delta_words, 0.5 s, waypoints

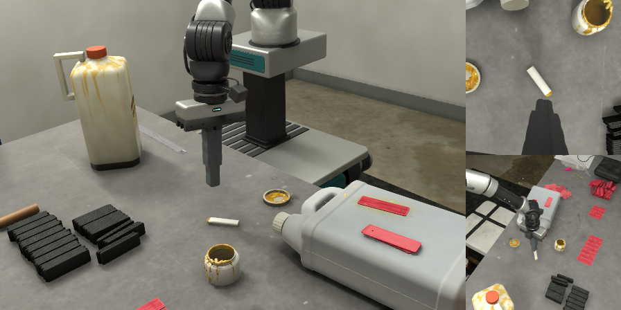R -71 480 823, -5 99 -10, -86 -10 -50, 0. Camera 576, -3 46 89, 100 6 0

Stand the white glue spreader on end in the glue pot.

R right 11 down 5 near 7 tipaway 3 ccw 8 tipleft 2 open 19
